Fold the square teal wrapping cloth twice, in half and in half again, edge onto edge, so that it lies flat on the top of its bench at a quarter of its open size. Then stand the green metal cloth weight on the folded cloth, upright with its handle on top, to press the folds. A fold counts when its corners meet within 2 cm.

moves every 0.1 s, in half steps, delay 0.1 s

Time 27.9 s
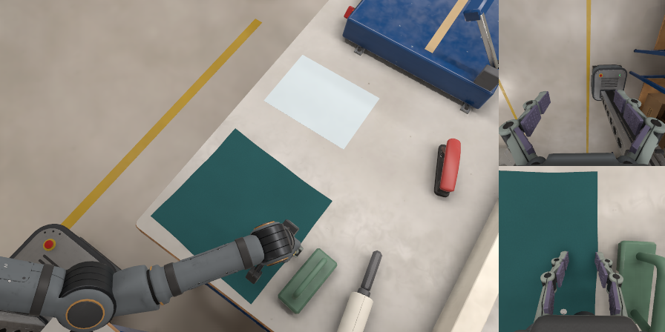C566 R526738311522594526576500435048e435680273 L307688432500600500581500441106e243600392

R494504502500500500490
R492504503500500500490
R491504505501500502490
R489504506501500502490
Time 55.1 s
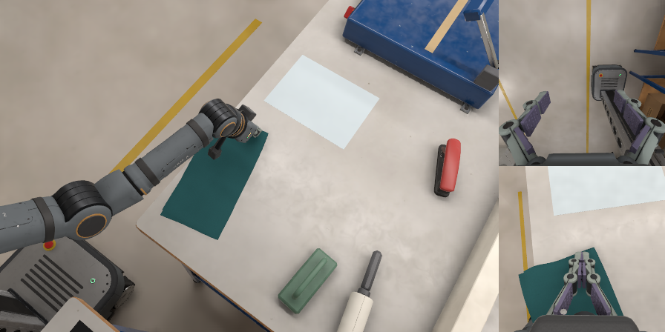C566 R508737384537586535569500428000e423687313 L307688432500600500581500441106e243600392

R481498460
R479498454
R478498451
R477494449
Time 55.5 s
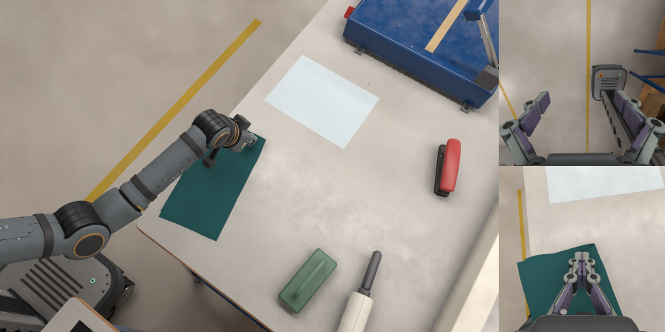C566 R505737377538586535569499428000e422694305 L307688432500600500581500441106e243600392

R475482449
R475470449
R475458449
R477454453
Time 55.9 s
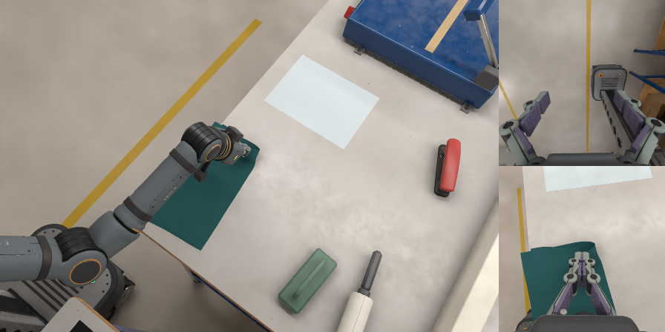C566 R500733367538586535569499428000e421698293 L307688432500600500581500441106e243600392

R484466467
R493482486
R499496496
hold
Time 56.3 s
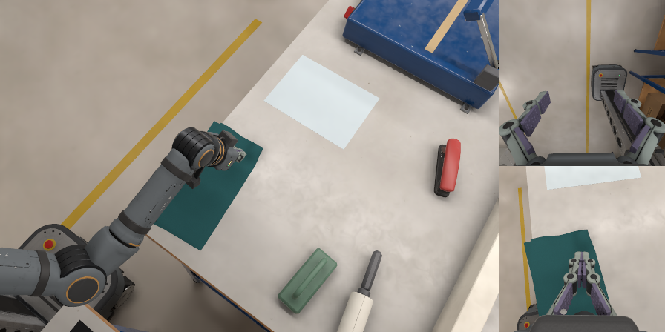C566 R498728362538586535569500428000e422698285 L307688432500600500581500441106e243600392

hold
R525494521497496503500
R547492543494494508500
R561496557494494508500
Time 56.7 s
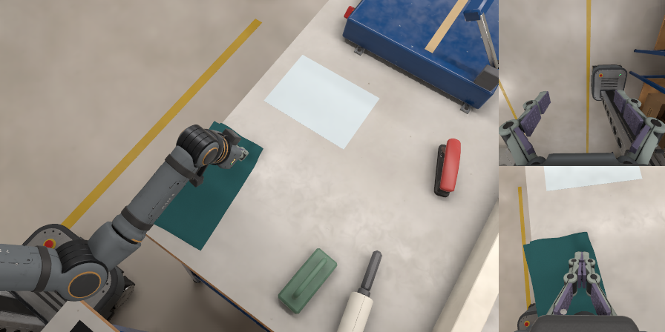C566 R501728364536587535570500429000e422698287 L307688432500600500581500441106e243600392

R557504552
R541512536
R520518520
R501522510
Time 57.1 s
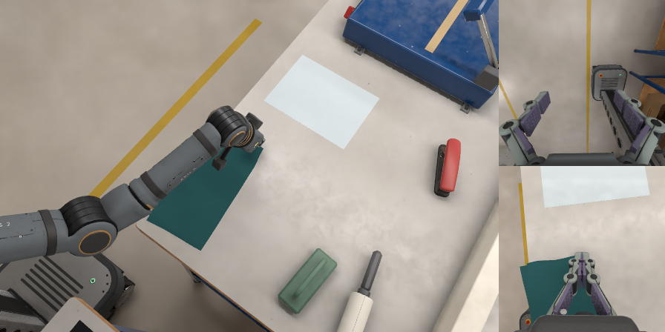C566 R510730374531589534572501430000e427687305 L307689432500600500581500441106e243600392

R492524507
R486524507
R483524511
R486520507
